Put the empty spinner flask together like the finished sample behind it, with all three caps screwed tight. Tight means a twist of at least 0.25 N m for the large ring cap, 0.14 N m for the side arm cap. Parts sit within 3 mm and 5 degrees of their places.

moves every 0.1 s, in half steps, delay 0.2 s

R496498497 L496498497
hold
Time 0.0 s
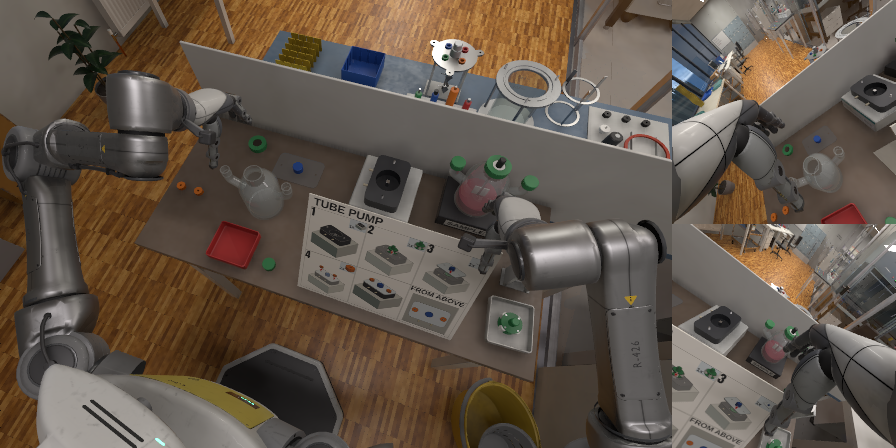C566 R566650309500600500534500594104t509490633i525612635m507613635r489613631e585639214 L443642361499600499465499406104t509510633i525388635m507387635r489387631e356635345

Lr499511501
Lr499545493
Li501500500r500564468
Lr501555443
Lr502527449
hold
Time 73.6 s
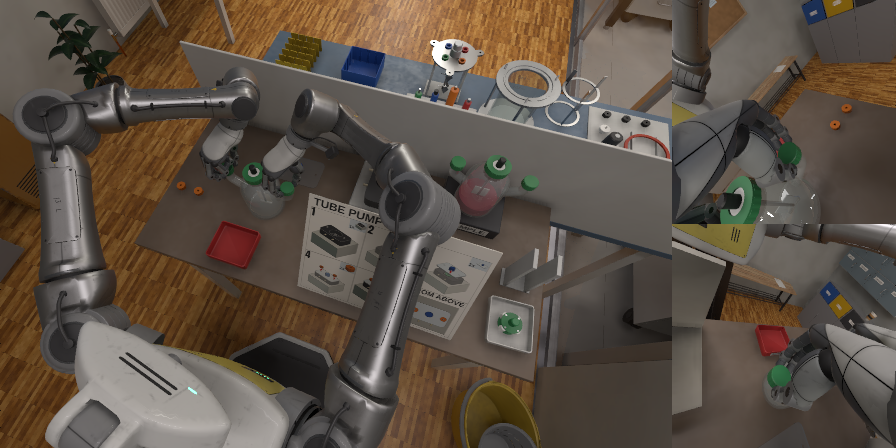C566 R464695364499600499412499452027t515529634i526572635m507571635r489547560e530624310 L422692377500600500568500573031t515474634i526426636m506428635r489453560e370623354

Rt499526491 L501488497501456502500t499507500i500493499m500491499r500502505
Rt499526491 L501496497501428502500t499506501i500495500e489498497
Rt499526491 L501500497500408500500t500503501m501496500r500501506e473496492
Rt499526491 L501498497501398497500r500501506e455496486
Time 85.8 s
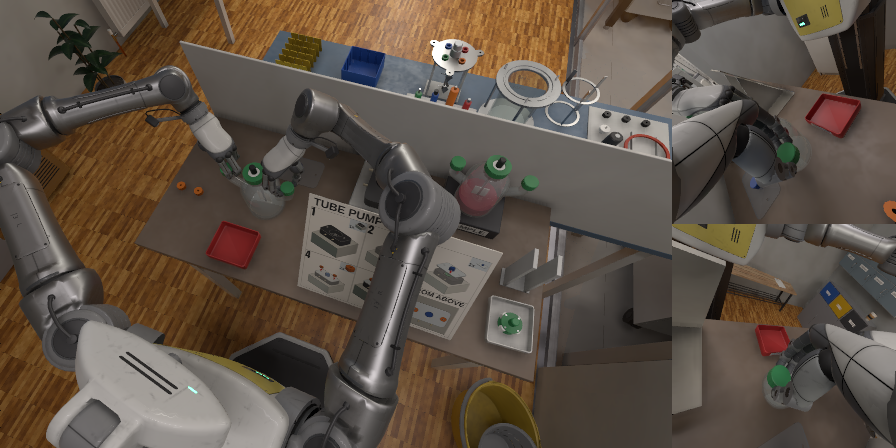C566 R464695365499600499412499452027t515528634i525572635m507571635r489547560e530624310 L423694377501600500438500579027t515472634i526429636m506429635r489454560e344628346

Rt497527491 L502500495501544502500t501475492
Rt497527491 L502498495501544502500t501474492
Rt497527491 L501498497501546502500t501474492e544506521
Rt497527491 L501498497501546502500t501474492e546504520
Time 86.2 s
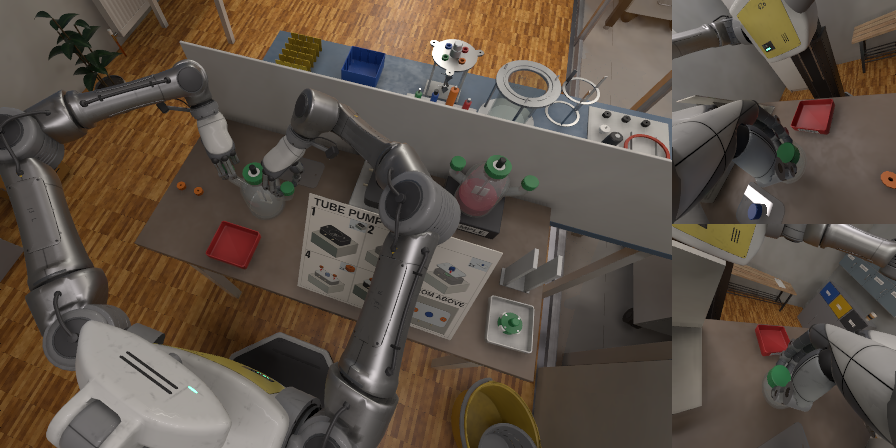C566 R464695365499600499412499452027t515528634i525572635m507571635r489547560e530624310 L422694377501600500464500593027t515472634i526429636m506429635r489454560e351630350

Rt497527491 L503498496501546502500t501475492i498515496e542502518
Rt497527491 L501500497501544502500t501475492e541498516
Rt496527491 L501500497501534502500t501475492e534498511
Rt496527491 L501498497499522503500t501475493
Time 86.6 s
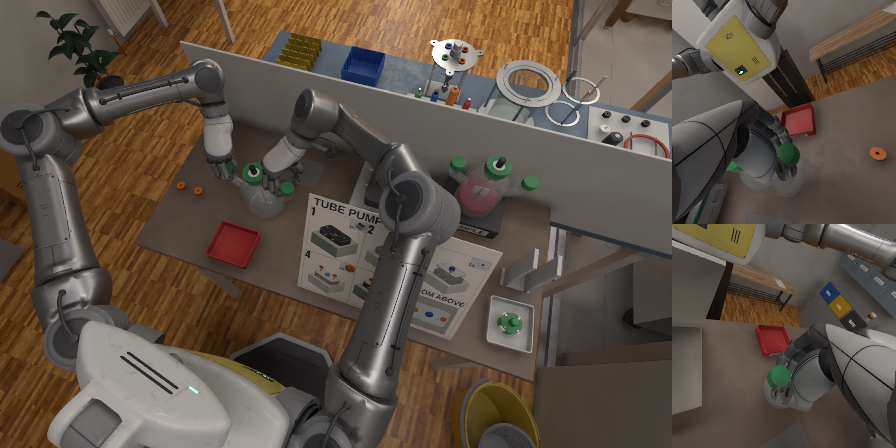C566 R464695364499600499412499452027t515529634i525572635m507571635r489547560e530624310 L422694377501600500502500600027t515472634i526429636m506429635r489454560e358630353

R501498497t496527491 L501498497500492500500t501475493i498514496
Rt496527491 Lt501475493m500511496
Rt496527491 Lt501475492
Rt496527491 Lt501475492
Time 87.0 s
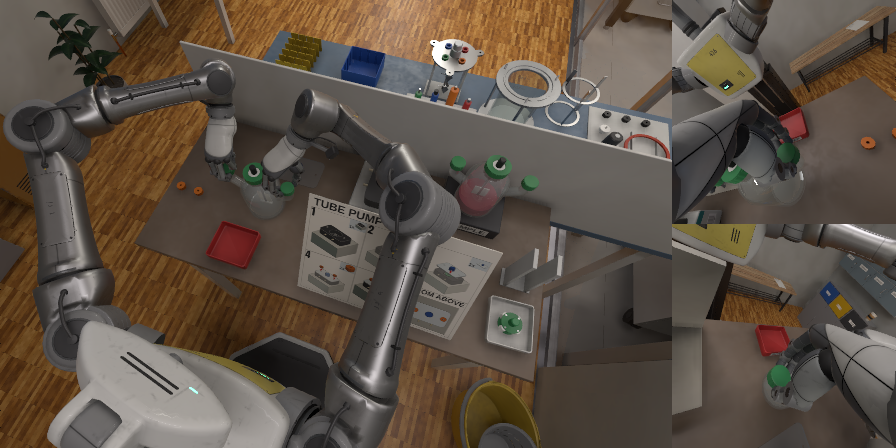C566 R464695364499600499412499452027t515528634i525572635m507571635r489547560e530625310 L422694377500600500504500600027t515472634i527429636m506429635r489454560e359630353

Rt496527491 Lt501475492
Rt496527491 Lt501476493i497513496m500510496
R501498497500502500500t496527491 Lt501477493
R501498497500510500500t496527491 Lt501478493i497512496
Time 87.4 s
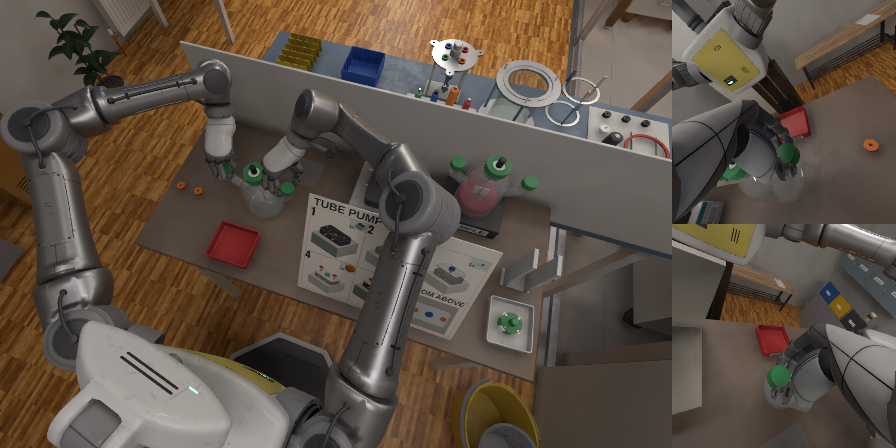C566 R464695364499600499412499452027t515528634i525572635m507570635r489547560e530625310 L422694377500600500504500600027t515472634i526429636m506429635r489454560e359630353

R501498497500516500500t496527491 Lt500478493m500509496
R501498497500518500500t496527491 Lt500478493
R501498497501520502500t496527491 Lt501475492i498513496m500510496
R501498497501520502500t496527491 Lt501472491i498514496m500511496
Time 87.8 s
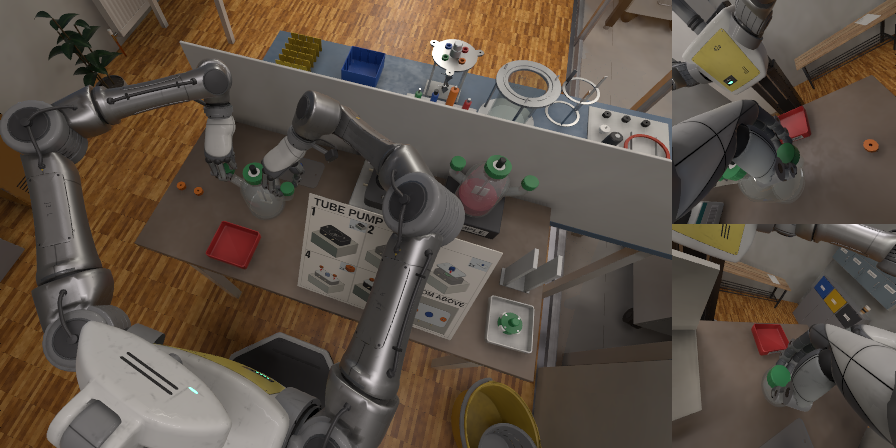C566 R464695364499600499407499462027t515528634i526572635m508570635r489547560e532623309 L422694377500600500504500600027t515473634i526430636m506429635r489454560e359630353

R501498497500494500500t496527491m499491497 Lt501471491
Rt496527491 Lt501472491
Rt496527491 Lt501472491
Rt496527491 Lt501472491
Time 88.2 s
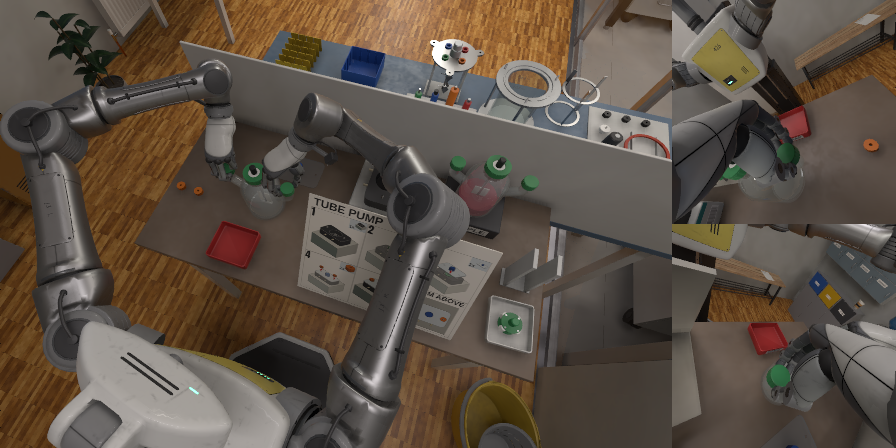C566 R464695364499600499408499461026t515528634i526572635m507569635r489547560e532624309 L422694377500600500504500600027t515472634i526429636m506429635r489454560e359630353

Rt496527491 Lt501472491
Rt497515496i499491498m500495499 Lt500484496i499508498m500506498
R501498497500502500500t500501500i500499500m500499500 L501498497500502500500t500499500i500501500m500501500
Rt500499500i500501500m500501500 Lt500501500i500499500m500499500
R503500496
R503500496500500500500t500500499i499501500m500501500 L501498497500498500500t500500499i500499500m500499500
